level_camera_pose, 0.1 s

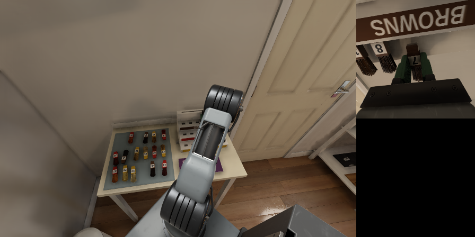R 160 614 641, -17 17 97, -98 5 -18, 23. Base. Head -48 44. Camera 783, 0 70 72, 100 0 0
R540653410483517597402505482023 B500500500 E500500

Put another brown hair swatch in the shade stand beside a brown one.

R543655412487517598401500487014
